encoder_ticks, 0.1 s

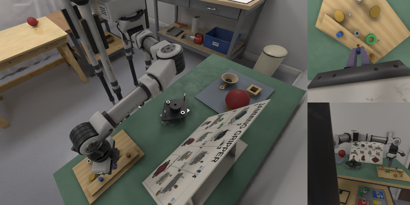R joints 9 99 97 82 80 85 40, 626 -446 62, 1 1 -100, -77 63 0, 13. Torso joints 624. Base. Camera 887 -409 618, -51 38 -77, 67 74 -9
2148,3174,3155,2978,2963,3010,2500,13,624,0,0,2048

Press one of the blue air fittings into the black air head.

2080,3208,3135,3047,2936,3021,2374,7,624,0,0,2048
